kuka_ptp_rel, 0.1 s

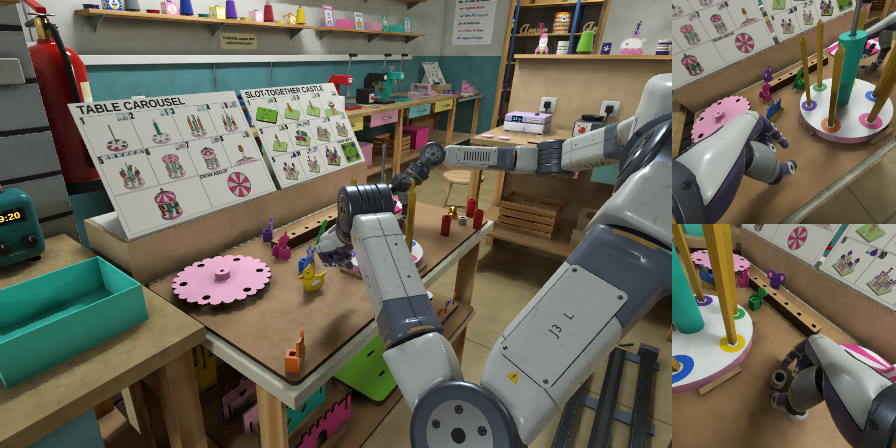R joints 56 41 -59 76 86 -53 -1, 637 -169 30, -18 33 -93, 87 49 0, 26, tips 15 18 124, 15 75 126, 7 43 74, -10 41 66, -22 39 60. L joints 20 43 -18 120 54 -75 34, 504 188 88, -6 -36 -93, -98 18 0, 11, tips 15 -28 125, 15 -65 126, 6 -43 74, -10 -40 66, -22 -39 59. Torso joints 655. Base. Camera 106 754 471, 57 -72 -39, -78 -62 0

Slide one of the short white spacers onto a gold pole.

R: GRIP(25.4)
R: SET_thumb({thumb_x -0.1, thumb_y 2.7, thumb_z 0.3})
R: SET_index({index_x 0.4, index_y -3.3, index_z 0.3})
L: GRIP(10.6)
